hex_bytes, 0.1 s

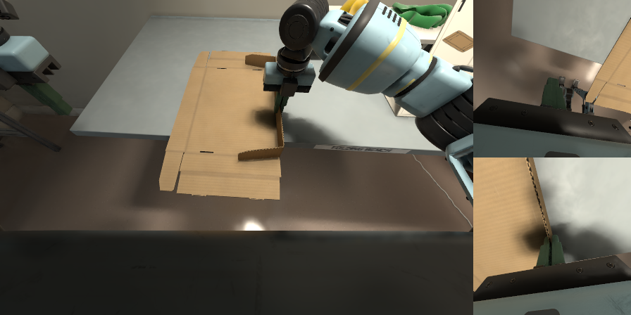R 122 351 366, 0 100 0, 100 0 -6, 2. L -357 247 258, 0 100 0, 100 0 -1, 0. Base. Head 0 60. Camera 388, 0 87 50, 100 0 0

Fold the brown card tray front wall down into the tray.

8618108007CE7FE72FFFF800800800800800800FFF800800800800800
